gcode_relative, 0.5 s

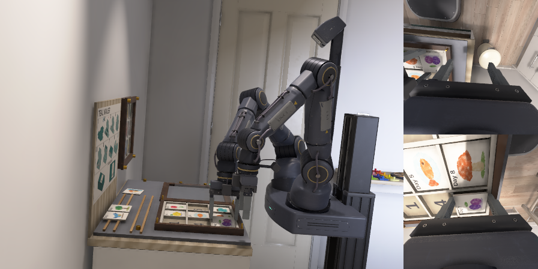R 377 231 890, 0 14 -99, -100 -1 0, 76. L 331 382 959, 1 -1 -100, -1 100 -1, 81. Base. Camera 521 1636 1332, -3 -99 -11, -100 2 8

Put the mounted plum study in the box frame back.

T1 G91 G1 X-0.2 Y-0.2 Z4.1 A0.0 B0.0 C0.0 S90.6
